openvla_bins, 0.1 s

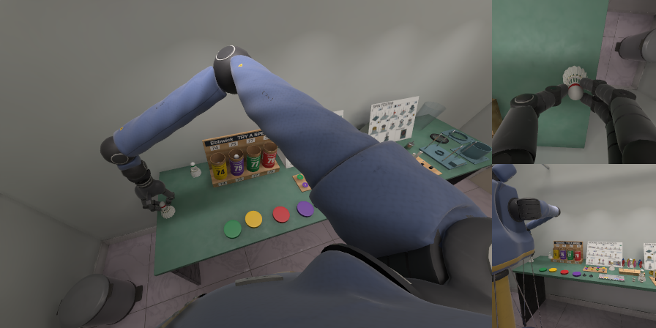R -398 191 782, 0 66 75, -95 22 -20, 19, tips 0 -21 177, 15 19 178, -15 22 178. Base. Camera 816, 0 -66 -75

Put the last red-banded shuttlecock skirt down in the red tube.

128 119 119 128 128 128 7 128 128 128 128 128 128 128 128 128 128 128 128
